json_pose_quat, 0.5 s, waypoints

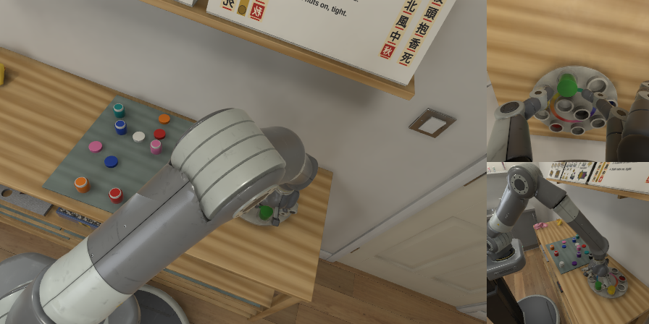R 533 -313 84, 9 0 -100, -8 100 -1, 52, tips 0 -39 176, 30 125 157, 0 36 178, -30 124 157. Base. Camera 85 -201 926, 57 1 -82, 29 -94 19
{"arm": {"position": [0.533, -0.313, 0.084], "rotation": [0.045, -0.039, 0.998, -0.003], "gripper": 0.052, "thumb": [0.000, -0.039, 0.176], "index": [0.030, 0.125, 0.157], "middle": [0.000, 0.036, 0.178], "ring": [-0.030, 0.124, 0.157]}, "base": [0.000, 0.000, 0.000]}

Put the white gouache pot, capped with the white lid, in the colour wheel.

{"arm": {"position": [0.549, -0.251, 0.111], "rotation": [0.040, -0.005, 0.999, -0.001], "middle": [0.000, 0.037, 0.178], "ring": [-0.030, 0.124, 0.158]}}
